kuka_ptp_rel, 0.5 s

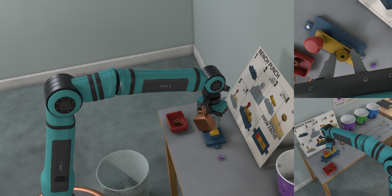R joints -31 10 96 0 74 142, 650 355 69, 0 0 -100, 94 -35 0, 36. Camera 828 -880 1228, -26 73 -63, 96 25 -11

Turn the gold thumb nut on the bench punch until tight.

PTP_REL {A1 0.02, A2 -0.04, A3 0.04, A4 0.08, A5 0.00, A6 -59.74}
